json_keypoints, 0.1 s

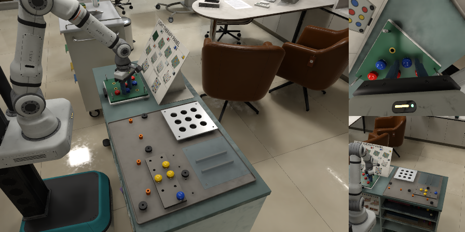R 460 137 42, 0 0 -100, -60 -80 0, 42. Base. Camera 452 -918 781, 18 73 -66, 97 -22 1
{"arm": {"points": [459.9, 136.7, 161.5, 478.5, 161.5, 41.5, 441.1, 111.9, 41.5]}, "base": [0.0, 0.0, 0.000]}

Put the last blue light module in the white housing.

{"arm": {"points": [460.2, 137.1, 165.0, 478.7, 162.0, 45.0, 441.3, 112.3, 45.0]}}
